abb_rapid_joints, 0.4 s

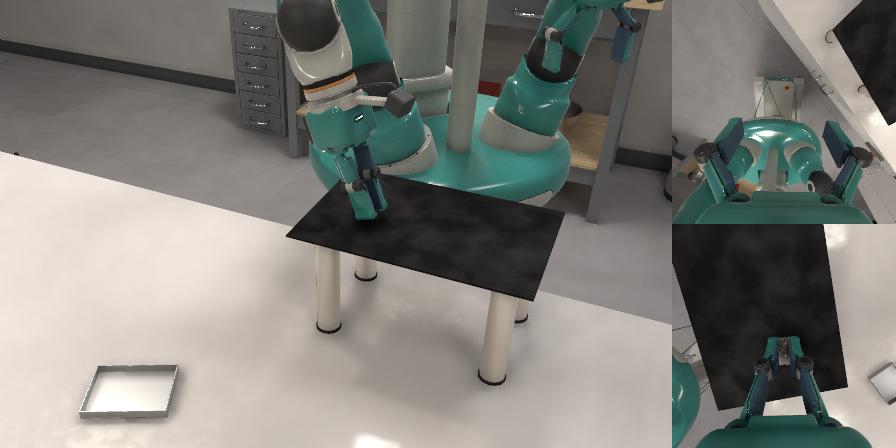R joints 21 10 95 0 56 -59, 483 -368 175, 30 22 -93, 58 -81 0, 12. L joints -43 36 59 -15 99 42, 437 -41 299, 0 0 -100, 0 -100 0, 96. Torso joints 499. Camera 1159 -648 604, -80 28 -53, 33 94 -1
T_ROB_R: MoveAbsJ [20.6,9.6,95.2,0.2,56.4,-59.3], vmax, fine, tool0;
T_ROB_R: g_MoveTo 12.5;
T_ROB_L: MoveAbsJ [-42.8,36.1,58.8,-14.7,98.7,42.3], vmax, fine, tool0;
T_ROB_L: g_MoveTo 96.0;
Set_torso [498.9];

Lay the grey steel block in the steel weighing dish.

T_ROB_R: MoveAbsJ [20.2,8.9,92.4,-0.2,59.6,-57.9], vmax, fine, tool0;
T_ROB_R: g_MoveTo 0.4;
